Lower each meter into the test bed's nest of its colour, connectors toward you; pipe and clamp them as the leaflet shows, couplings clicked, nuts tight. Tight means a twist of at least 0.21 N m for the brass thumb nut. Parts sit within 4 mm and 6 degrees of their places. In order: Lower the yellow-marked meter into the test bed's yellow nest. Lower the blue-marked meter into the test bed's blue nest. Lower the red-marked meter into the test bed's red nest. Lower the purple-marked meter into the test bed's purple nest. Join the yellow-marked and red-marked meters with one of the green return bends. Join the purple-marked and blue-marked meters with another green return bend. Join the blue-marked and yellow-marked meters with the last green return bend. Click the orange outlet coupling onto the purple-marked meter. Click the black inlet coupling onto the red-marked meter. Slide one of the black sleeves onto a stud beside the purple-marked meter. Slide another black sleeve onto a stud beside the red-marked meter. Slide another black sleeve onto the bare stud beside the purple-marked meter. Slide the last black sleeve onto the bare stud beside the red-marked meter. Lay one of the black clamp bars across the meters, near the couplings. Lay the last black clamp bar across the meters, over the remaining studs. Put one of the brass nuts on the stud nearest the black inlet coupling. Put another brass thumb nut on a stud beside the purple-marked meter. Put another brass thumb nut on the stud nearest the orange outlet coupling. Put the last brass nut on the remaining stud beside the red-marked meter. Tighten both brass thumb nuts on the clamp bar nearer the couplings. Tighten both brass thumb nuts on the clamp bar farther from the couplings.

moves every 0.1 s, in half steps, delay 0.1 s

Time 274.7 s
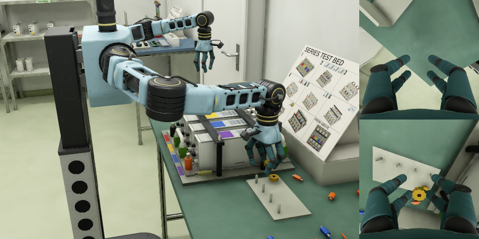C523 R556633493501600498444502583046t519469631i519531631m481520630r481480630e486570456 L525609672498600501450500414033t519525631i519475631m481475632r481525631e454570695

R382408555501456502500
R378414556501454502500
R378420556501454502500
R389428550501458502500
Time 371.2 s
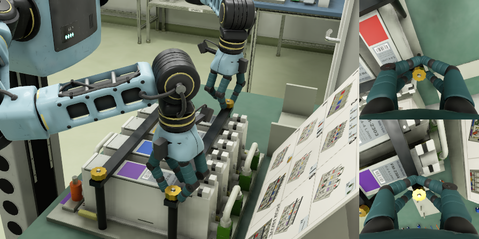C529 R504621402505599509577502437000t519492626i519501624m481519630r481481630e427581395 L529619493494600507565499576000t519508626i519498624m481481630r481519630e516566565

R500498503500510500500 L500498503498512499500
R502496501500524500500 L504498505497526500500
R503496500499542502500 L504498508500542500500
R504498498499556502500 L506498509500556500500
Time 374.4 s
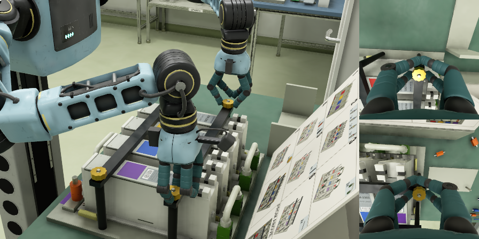C529 R504621400509600499473501404000t519492626i519501624m481519630r481481630e427583396 L534619496503600509595499470000t519508626i519498624m481481630r481519630e516565565

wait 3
R497496500500524500500 L502498501500524500500
R495496496500548500500 L506498499500546500500
R494496495500568500500 L507500498500566500500
R494496495500572500500 L507500498498570499500
R495496496500554500500 L506498499498554499500
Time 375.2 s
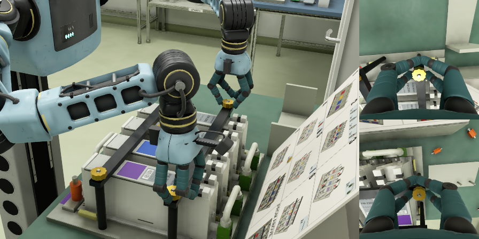C529 R503621400509600497455502410000t519492626i519501624m481519630r481481630e427583396 L535619496505600508588500453000t519508626i519498624m481481630r481519630e516565565

L503498500
hold
L500498503500506500500
hold
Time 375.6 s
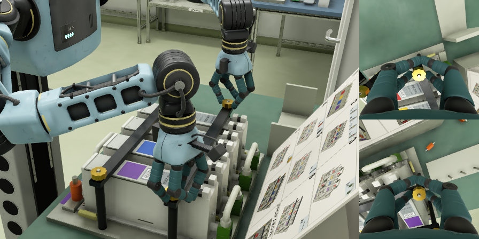C529 R503621400508600495436502423000t519492626i519501624m481519630r481481630e428584396 L536619496507600506575499434000t519508626i519498624m481481630r481519630e516565565

hold
hold
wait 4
R494496501500526500500 L501498498499524502500
R493496500500550500500 L502498497499548502500e501494496
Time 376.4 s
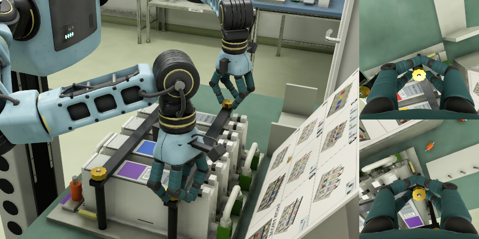C529 R503621400508600495436502423000t519492626i519501624m481519630r481481630e428584396 L536619496507600507575499434000t519508626i519498624m481481630r481519630e516565565

R490496497500568500500 L505498494499568502500
R490496497500572500500 L503498492498572499500
R491496498500556500500e504498501 L502498494498556499500
hold
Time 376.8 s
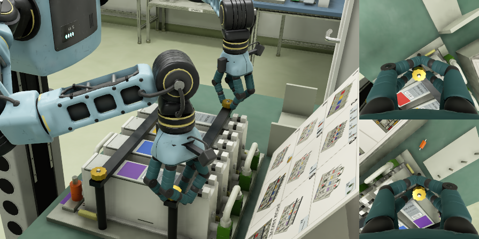C529 R502621400506600493415502447000t519492626i519501624m481519630r481481630e427584396 L537619495508600504550499414000t519508626i519498624m481481630r481519630e516565565

hold
hold
hold
hold
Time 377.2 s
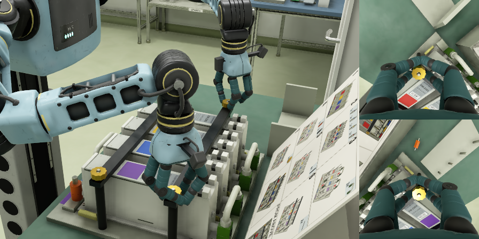C529 R502621400506600493410502455000t519492626i519501624m481519630r481481630e427584396 L537619494508600503541499409000t519508626i519498624m481481630r481518630e516565565

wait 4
R499498502499500502500i500478484m500459473 L504498505500498500500i500522484
R500496503499498502500t500510495i500486491m500467481r500534481 L504498505500496500500t500491495i500514491m500534481r500467481
R500496503500496500500t500495502i500506503m500487495r500513495 L502498507500492500500t500506502i500494502m500513495r500488495
R500496503500494500500t500482504i500524507m500506500r500494500 L502498507501492498500t500518505i500477507m500494501r500507501
R500496503500494500500t500481505i500526507m500509501r500491501 L502498507501492498500t500519505i500474507m500491501r500510501
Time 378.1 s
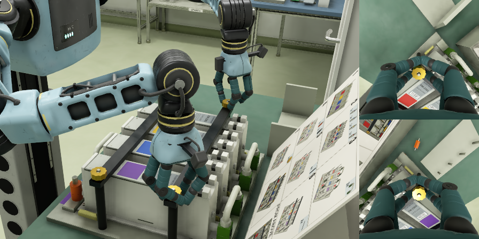C529 R502621399506600492411501454000t519490627i519503625m481520630r481480630e428584396 L537619494508600503543499410000t519510627i519496625m481480630r481519630e516565565

R501496506500486500500t500485503m500510501r500491501 L501498506500486500500m500491501r500511501
R504498508500454500500 L496498509500452500500m500493500r500508500
R506498512500416500500m500503500r500498500 L489498512500416500500m500497500r500503500
R508498513500386500500 L485498514500384500500m500500499e501500496
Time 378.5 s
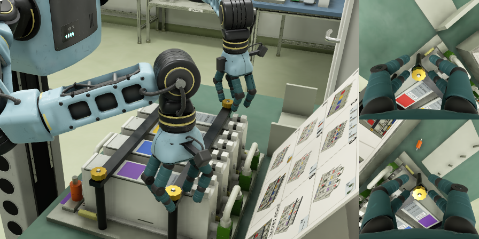C529 R503621400506600493418501442038t519472631i519527631m481529631r481471631e428583396 L537618495508600504555499417038t519528631i519473631m481471631r481529631e516565565

R508498516500370500500m500499500 L482498514500370500500m500501500r500499500e499502494
R507498520500366500500 L482498511500366500500e500500497
R506498522501364498500 L481498508500364500500e500500493
R500498523501364498500 L479500504500364500500
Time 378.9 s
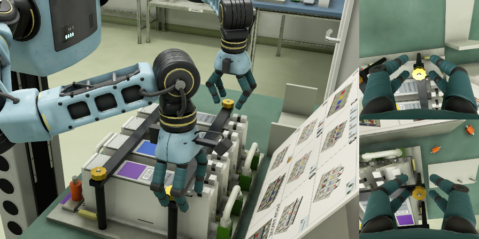C529 R503621400509600498464501407040t519472631i519528631m481529631r481472631e427583396 L534618496504600508592499461039t519528631i519472631m481471631r481529631e516565565

R496498522501362498500 L480500500500362500500
R493498520500362500500 L480498497500362500500
R490498520500368500500 L482498494500370500500
R492498514500404500500 L487500498500404500500
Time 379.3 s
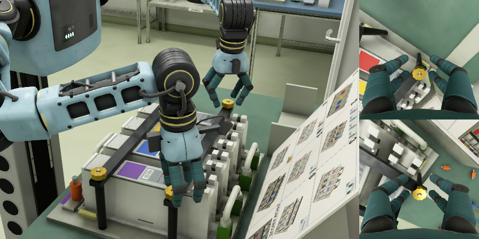C529 R504621402508600505544501410040t519472631i519528631m481528631r481472631e427582395 L530618494498600508591499542040t519528631i519472631m481472631r481529631e516566565

R494498511500444500500 L491500498499444502500
hold
hold
L498498503500498500500
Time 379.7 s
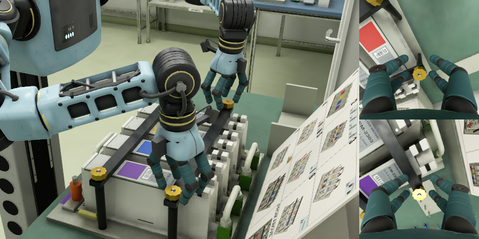C529 R504621402506600507571501429040t519472631i519528631m481528631r481472631e427582395 L529618493495600507573499569039t519528631i519472631m481472631r481529631e516567565

hold
hold
R499498502500502500500t500505500i500495500m500495500r500505500 L498500503500502500500t500495500i500505500m500505500r500495500
R499500502500506500500 L499500504500506500500
R497500500500508500500t500505500i500495500m500495500r500505500 L499500504500508500500t500495500i500505500m500505500r500495500
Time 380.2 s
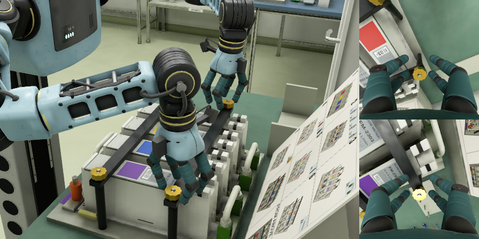C529 R504621402505600508571502429034t519475631i519525631m481525631r481475631e427582395 L529618493495600507573499569033t519525631i519475631m481474631r481526631e516567565

R497500500500508500500t500505500i500495500m500495500r500505500 L499500504500508500500t500495500i500505500m500505500r500495500
R497498500500508500500t500505500i500495500m500495500r500505500 L500500503500508500500t500495500i500505500m500505500r500495500
R499498502500510500500t500505500i500495500m500495500r500505500 L500500503500510500500t500495500i500505500m500505500r500495500
R500498500500522500500t500505500i500495500m500499500r500501500 L500500503500522500500t500495500i500505500m500505500r500500499e500492497
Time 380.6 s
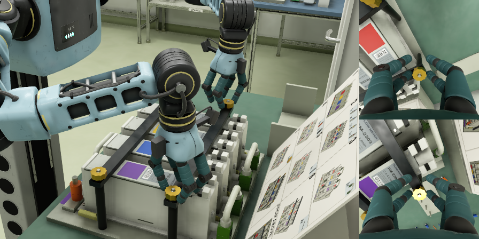C529 R504621402506600508568502426024t519480631i519520631m481522631r481479631e427582395 L529618493495600507575499566024t519520631i519479631m481479631r481522631e516567565

R501498498500538500500t500505500i500495500m500500499 L501500506500536500500t500495500i500505500m500499500r500501500
R502498497500548500500t500505500i500495500 L504498505500548500500t500495500i500505500m500499500
R504498495500554500500t500505500i500495500e503496500 L505498506500554500500t500495500i500505500
R502498494498556499500t500505500i500495500 L507498508500556500500t500496500i500505500
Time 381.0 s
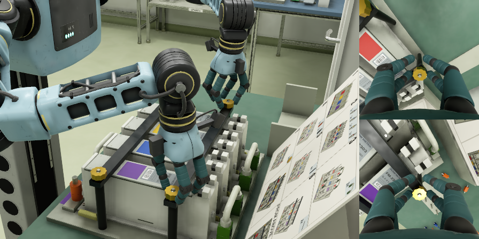C529 R504621402507600507553502415013t519486631i519515631m481522631r481479631e427582395 L530618494496600508586499551012t519514631i519485631m481479631r481524631e516566565

R501498496498554499500t500506497i500490496m500488497r500513496 L505498506500554500500t500497499i500504499m500506499r500494499
R500498497498540499500t500515491i500476486m500472488r500529487 L504498505500540500500t500488494i500519491m500522492r500478492
Rt500523484i500465473m500459476r500542474 Lt500478487i500532479m500537480r500463481
Rt500522485i500467473m500457472r500544470 L500500503t500473482i500538470m500545469r500454470
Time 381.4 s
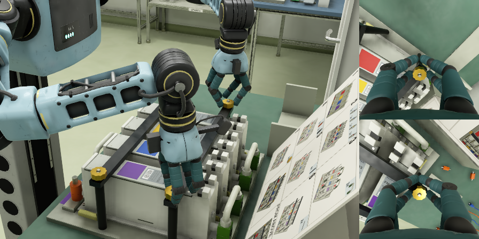C529 R504621401509600504528501404000t519494627i519504627m481520630r481481631e427582395 L531618495498600509597499525000t519506628i519495628m481482631r481521631e516566565

Ri500469475 Lt500477484i500533472r500455470
Rt500520487 Li500533473
Lt500478485
Rm500458472
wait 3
R502496501500510500500 L502498504500524500500
R503496500500522500500 L505498504500548500500
